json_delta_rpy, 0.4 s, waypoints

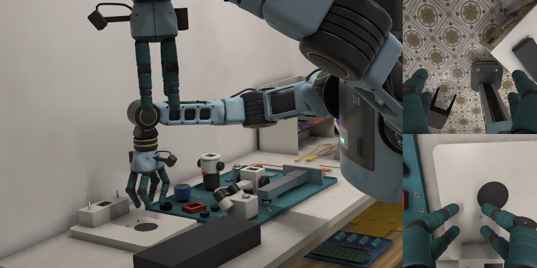R 512 -390 74, 0 -1 -100, 67 74 -1, 30, tips 19 -23 131, 19 23 131, -19 23 131, -19 -23 131. L 494 238 430, 0 0 -100, 0 -100 0, 112, tips 19 66 131, 19 -66 131, -19 -66 131, -19 66 131. Base. Camera 526 1186 567, -9 -97 -20, -99 11 -5

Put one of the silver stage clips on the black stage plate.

{"right": {"position": {"x": -42.2, "y": -121.6, "z": 11.3}, "rotation": {"roll": 0.3, "pitch": 0.0, "yaw": -3.7}, "grip": 0.11, "thumb": {"thumb_x": 0.0, "thumb_y": 3.9, "thumb_z": -0.1}, "index": {"index_x": 0.0, "index_y": -4.5, "index_z": 0.4}, "middle": {"middle_x": 0.0, "middle_y": -4.3, "middle_z": 0.4}, "ring": {"ring_x": 0.0, "ring_y": 4.3, "ring_z": 0.4}}, "left": {"position": {"x": -0.1, "y": -0.8, "z": 0.2}, "rotation": {"roll": 0.0, "pitch": -0.1, "yaw": 0.0}}, "base": {"forward": 0.1, "left": 0.0, "turn_left": 0.0}}
